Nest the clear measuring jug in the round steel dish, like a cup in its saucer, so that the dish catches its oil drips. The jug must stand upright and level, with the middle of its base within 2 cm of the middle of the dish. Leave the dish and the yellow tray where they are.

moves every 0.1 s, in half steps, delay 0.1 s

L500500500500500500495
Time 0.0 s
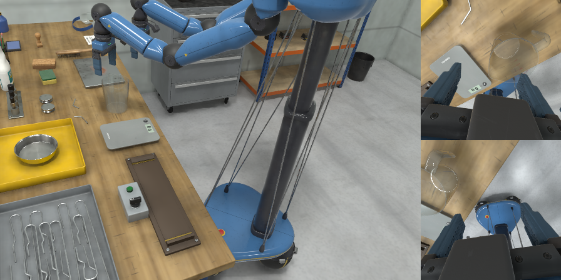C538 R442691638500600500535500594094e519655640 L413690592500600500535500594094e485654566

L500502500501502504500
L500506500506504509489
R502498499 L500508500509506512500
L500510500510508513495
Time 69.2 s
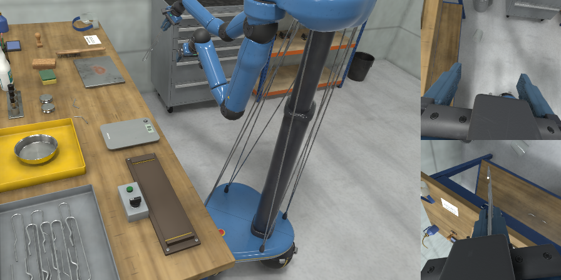C538 R459705752453584526567553448009e545673684 L497694642480574564595500530093e546698552

R500518500e499518503 L499520498e498520501
R500524500e499526503 L499524498e497528503
R500528500e500532500 L500528500e499532503
R500534500e500536500 L500536500e499536503
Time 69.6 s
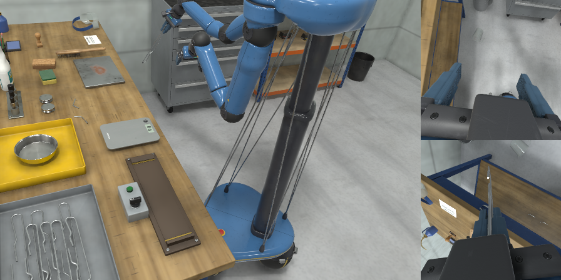C538 R459709752453584526567553448009e545677684 L497698642480574564595500530093e546702552

R502540499e500540500 L500542500e500540500
R502546499e500542500 L502548499e501542497
R500548500e500542500 L502550499e503542497
R500544500e500542500 L500544500e501542497
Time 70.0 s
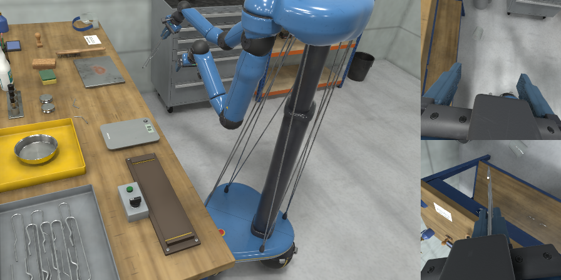C538 R459719752453584526567553448009e545685684 L497708642480574564595500530093e546711552

R501540497e500540500 L500542500e500540500
R501538497e500540500 L500540500e500538500
R500534500e500538500 L501536497e499538503
R500536500e499538503 L501536497e497540503
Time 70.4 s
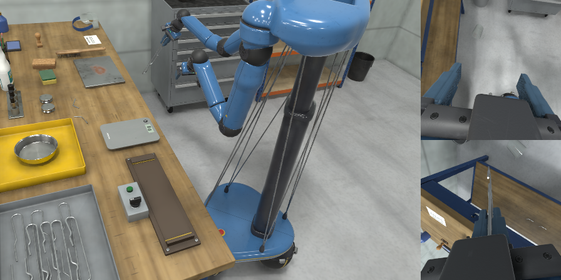C538 R459729752453584526567553448009e545695684 L497718642480574564595500530093e547720551

R502538499e501540502 L500538500e499540503
R502538499e500540500 L500538500e499540503
R500538500e500538500 L500538500e498540501
R500536500e498538501 L502538499e498540501
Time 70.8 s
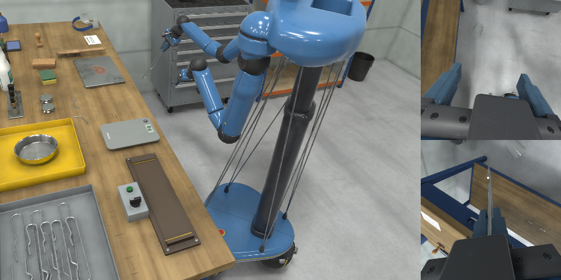C538 R459737752453584526567553448009e545703684 L497726642480574564595500530093e546729551

R500538500e500540500 L502540499e500540500
R500538500e500540500 L502540499e498540501
R502538499e500540500 L500538500e499540503
R502536499e500540500 L500538500e499540503
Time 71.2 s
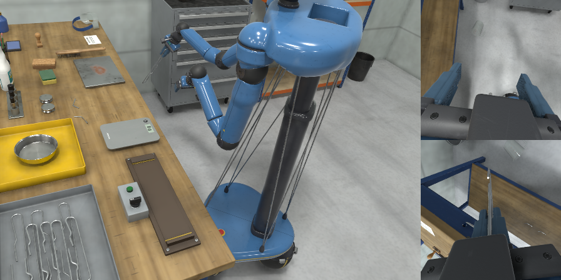C538 R459746752453584526567553448009e545712684 L497735642480574564595500530093e547738551

R500540500e500540500 L499540498e500540500
R499540498e500540500 L501540497e500540500
R499536498e500540500 L502538499e498540501
R502536499e500540500 L500538500e499540503
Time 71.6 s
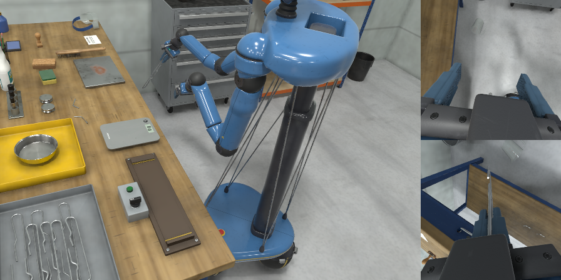C538 R459756752453584526567553448009e545721684 L497744642480574564595500530093e547747551

R502536499e501538502 L500538500e499540503
R500540500e500538500 L500540500e500540500
R500540500e500538500 L500540500e500540500
R500536500e500538500 L502538499e498540501
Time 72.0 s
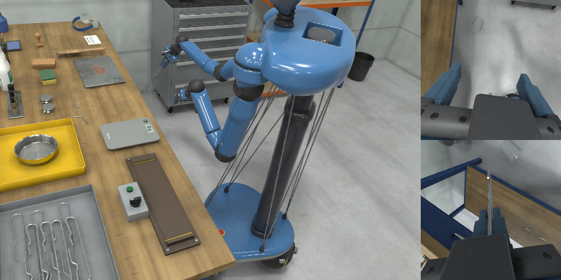C538 R459764752453584526567553448009e545730684 L497753642480574564595500530093e546756551

R500536500e500540500 L502540499e500540500
R502536499e500540500 L500538500e499540503
R502538499e500540500 L500538500e498540501
R500536500e500538500 L499536498e499540503
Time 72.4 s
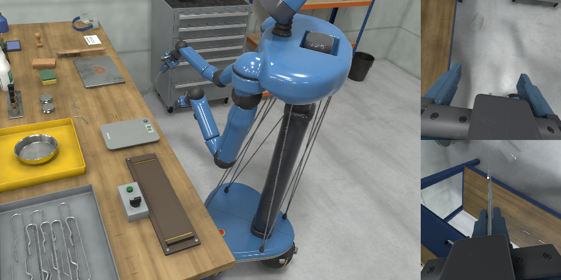C538 R459773752453584526567553448009e545739684 L497762642480574564595500530093e546765551

R500538500e498538501 L501538497e498540501
R499538498e500540500 L502538499e498540501
R501540497e500540500 L500542500e500540500
R502538499e500540500 L500540500e498540501
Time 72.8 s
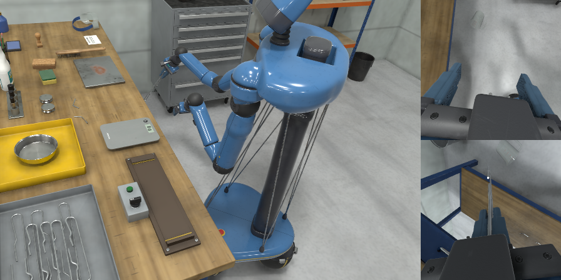C538 R459782752453584526567553448009e545748684 L497771642480574564595500530093e546773551

R500536500e501540502 L500538500e499540503
R500538500e499540503 L500540500e498540501
R500540500e500540500 L500540500e500540500
R500538500e500538500 L502538499e498540501
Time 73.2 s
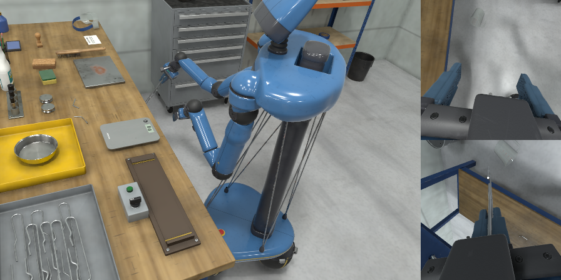C538 R459791752453584526567553448009e545757684 L497780642480574564595500530093e546782551

R502538499e500540500 L502538499e498540501
R502536499e500540500 L500538500e499540503
R500530500e499538503 L500532500e497538503
R500524500e497536503 L499526498e494538507
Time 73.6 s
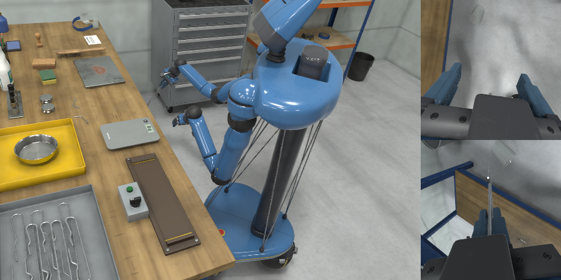C538 R459800752453584526567553448009e545766684 L497789642480574564595500530093e546791551

R500518500e499526503 L499520498e496528506
R500512500 L502514499
R500506500
hold
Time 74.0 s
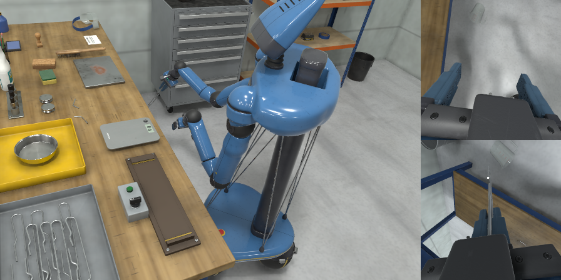C538 R459804752453584526567553448009e544772684 L497793642480574564595500530093e546797552

R501500497 L500502500
hold
hold
hold
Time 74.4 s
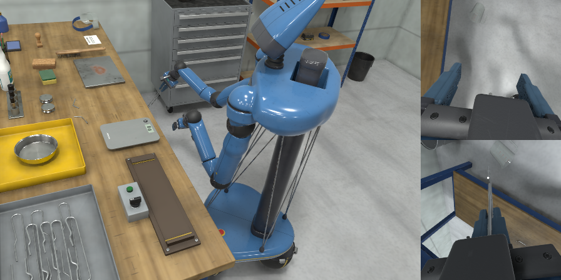C538 R459805752453584526567553448009e545772684 L497794642480574564595500530093e546797552

R500502500e499506503 L500502500e497508503
R500508500e499512503 L500508500e497514503
R500516500e501520502 L500518500e499520503
R500524500e501528502 L500528500e498528501
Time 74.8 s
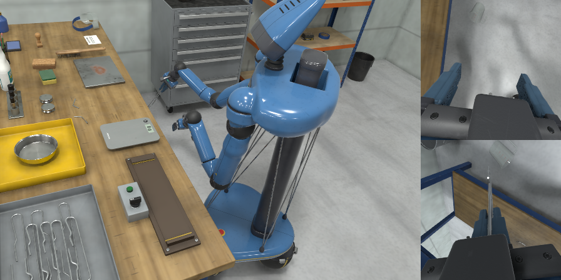C538 R459806752453584526567553448009e545773684 L497795642480574564595500530093e546799552

R500536500e500536500 L501536497e500536500
R500544500e500540500 L501544497e501540497
R502550499e502542499 L500550500e502542495
R502548499e502542499 L500548500e501540497
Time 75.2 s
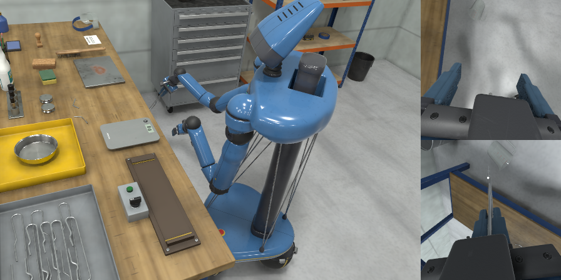C538 R459815752453584526567553448009e545781684 L497804642480574564595500530093e546806552

R500540500e500540500 L500542500e500540500
R500536500e499538503 L500538500e498540501
R500538500e500538500 L500540500e498540501
R500536500e500538500 L502538499e499540503
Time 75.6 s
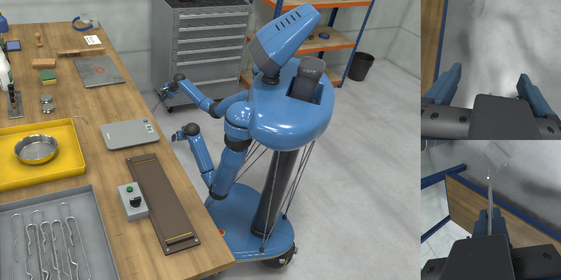C538 R459825752453584526567553448009e545790684 L497814642480574564595500530093e546815551

R500538500e500540500 L502538499e498540501
R500536500e500540500 L500536500e499540503
R502538499e500540500 L500540500e498540501
R502536499e500540500 L500540500e498540501
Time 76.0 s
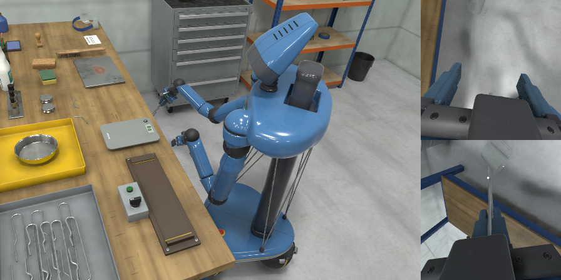C538 R459834752453584526567553448009e545799684 L497823642480574564595500530093e546824551

R500538500e500540500 L500540500e500540500
R500538500e498538501 L500538500e499540503
R500538500e500540500 L501538497e498540501
R500538500e500540500 L502538499e498540501
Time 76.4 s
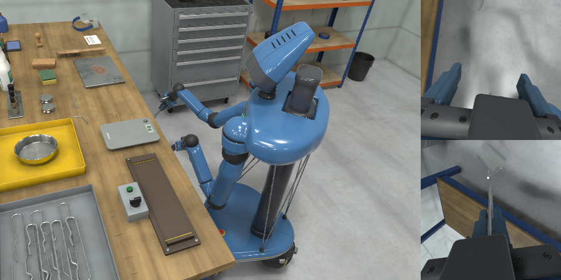C538 R459843752453584526567553448009e545808684 L497832642480574564595500530093e546833551

R499538498e500540500 L500540500e498540501
R499536498e500540500 L500538500e499540503
R502538499e500540500 L500538500e498540501
R502538499e501538502 L500538500e498540501
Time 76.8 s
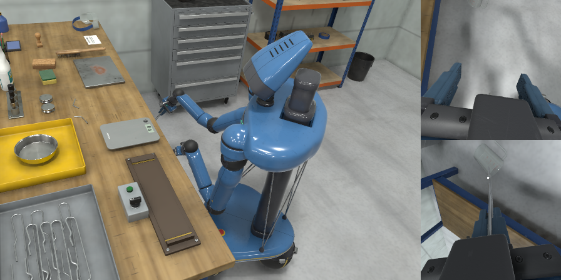C538 R459852752453584526567553448009e545817684 L497841642480574564595500530093e546842551

R500538500e501538502 L500540500e500540500
R500538500e499538503 L500540500e498540501
R500536500e499538503 L502536499e499540503
R500530500e499538503 L502530499e496538506
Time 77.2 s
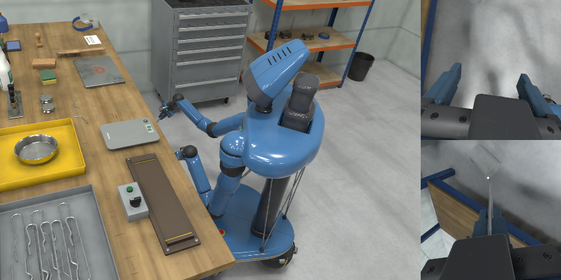C538 R459861752453585525567553448009e545826684 L497850642480574564595500530093e546851551

R500520500e499532503 L500522500e494532507
R500510500 L500512500
L499504498
hold
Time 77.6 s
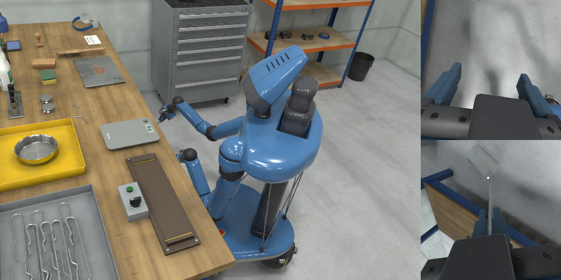C538 R459865752453584526567553448009e545832684 L497853642480574564595500530093e546858552

hold
hold
hold
R501500504502494499500
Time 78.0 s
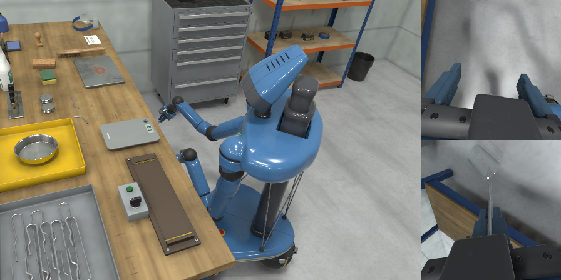C538 R459865752453584526567553448009e545832684 L497854642480574564595500530093e546857552

R501502508506488498500
R503502514509486496500
R504502516509484494500
R503502518509482494500
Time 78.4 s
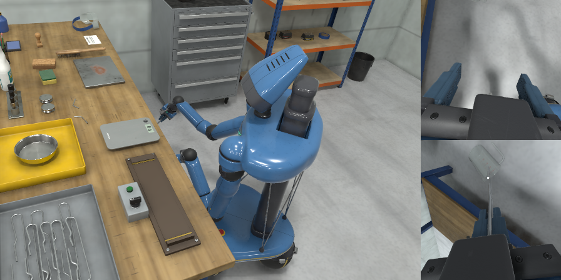C538 R460865754453585525573553457009e545831685 L497854642480574564595500530093e546857552

R501502519511480496500
R501504519513478495500
R502504521512478493500
R503502523510478494500
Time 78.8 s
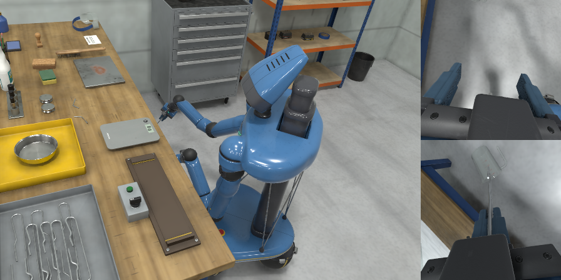C538 R460867758453585524581552474009e544829688 L497854642480574564595500530093e546857552

R503502525513478495500
R503504525513478495500
R503502523512478493500
R502500521510478494500
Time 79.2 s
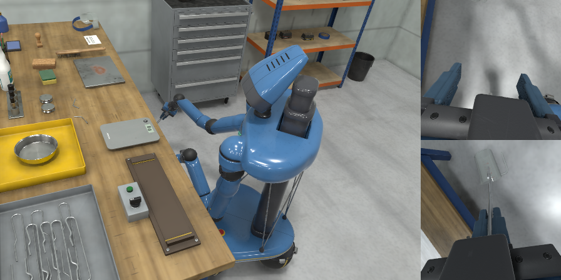C538 R461868764453585524586550493009e543825692 L497854642480574564595500530093e546857552

R502502521510478494500
R502502521511482496500
R501502519509484496500
R501502514507484495500
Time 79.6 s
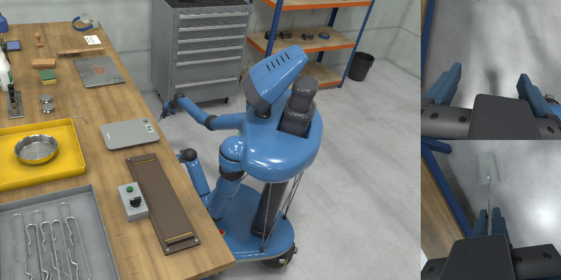C538 R461868769453585523588545510009e542821695 L497854642480574564595500530093e546857552

R501500513507488497500
R501498508
R501498502502498499500
hold
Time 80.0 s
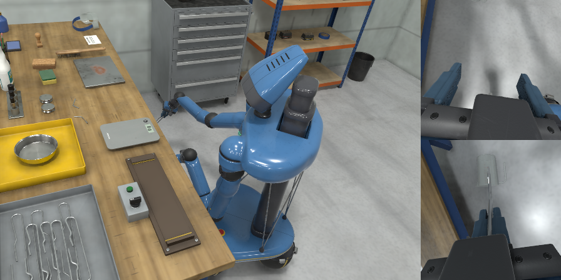C538 R461869771454586523588543518009e542818698 L497854642480574564595500530093e546857552

hold
hold
R500506500e500512500 L500508500e497512503
R500522500e500528500 L500522500e497526503
R500538500e500538500 L500538500e498538501
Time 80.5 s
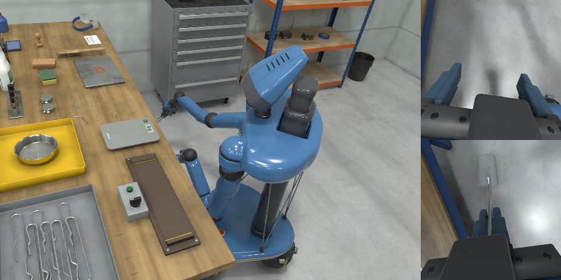C538 R461869771454586523589543519009e541818698 L497854642480574564595500530093e546858552

R500546500e500540500 L500548500e503542497
R500548500e500542500 L502550499e503542497
R500544500e500542500 L502544499e502542499
R500540500e500542500 L500540500e498540501
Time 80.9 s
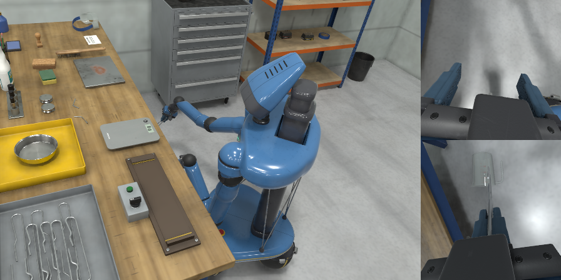C538 R461880771454586523589542519009e541827698 L497865642480574564595500530093e546867551

R500536500e500540500 L500538500e499540503
R500536500e500540500 L500538500e498540501
R500536500e502540499 L500536500e499540503
R500526500e502542499 L500528500e494538507
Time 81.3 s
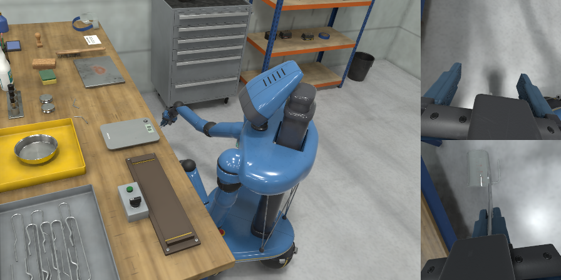C538 R461889771454586523589542519009e541836698 L497874642480574564595500530093e546876551

R500510500 L500512500
hold
hold
hold
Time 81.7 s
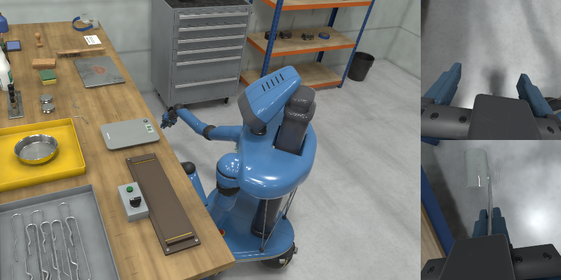C538 R461892771454586523589543519009e541841698 L497877642480574564595500530093e546881552

hold
hold
hold
R500500500 L500502500
R500502500e500508500 L500504500e499506503
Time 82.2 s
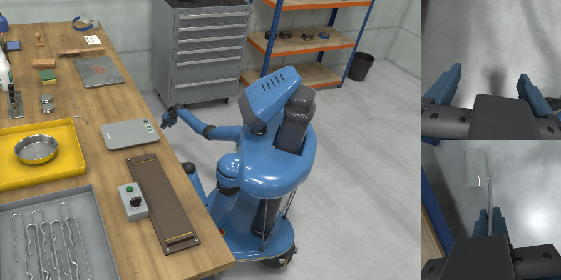C538 R461893771454586523589543519009e541841698 L497877642480574564595500530093e546881552

R500504500 L500504500
R500504500 L500504500
R500504500e500508500 L502504499e498508501
R502506499 L502508499
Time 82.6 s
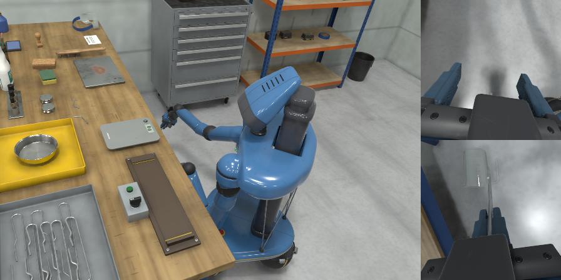C538 R461894771454586523589543519009e541842698 L497878642480574564595500530093e546882552

R500506500e502512499 L500508500e499510503
R500506500 L500508500
R500508500e500510500 L499508498e499510503
R500508500 L499510498
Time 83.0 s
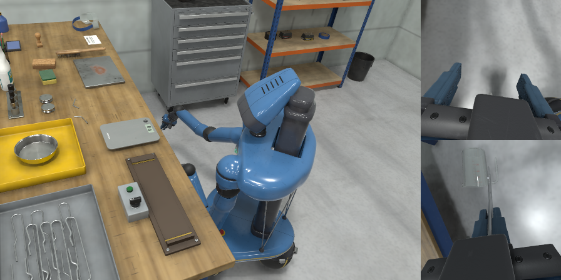C538 R461896771454586523589542519009e541844698 L497880642480574564595500530093e546884552

R500508500e500512500 L500510500e499512503
R500508500 L500508500
R500508500e500512500 L500508500e497510503
R500506500 L500508500
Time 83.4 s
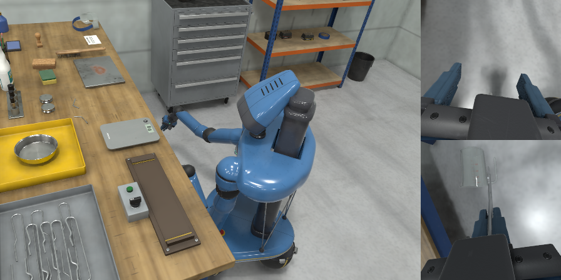C538 R461898771454586523589542519009e541846698 L497883642480574564595500530093e546886552

R500506500e500510500 L500508500e499510503
R500504500 L500506500
R500504500 L500504500
R500502500e500506500 L500504500e499506503
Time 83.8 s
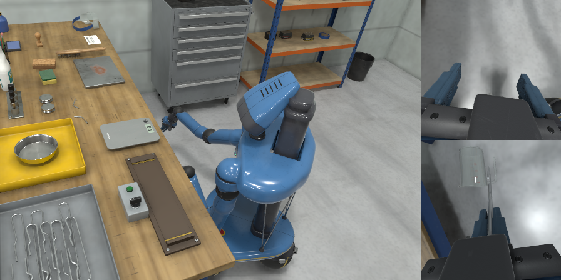C538 R461899771454586523589542519009e541848698 L497884642480574564595500530093e546888552

R500502500
hold
hold
L502500499
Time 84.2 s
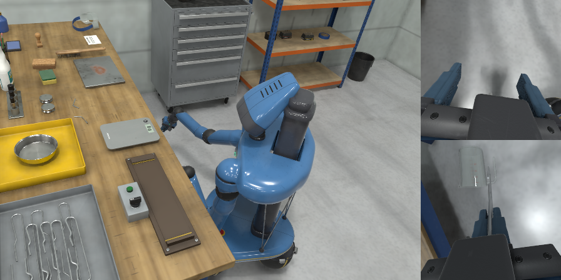C538 R461900771454586523589543519009e541849698 L497885642480574564595500530093e546889552

hold
L500500500
hold
R500500500
R500504500
R500508500
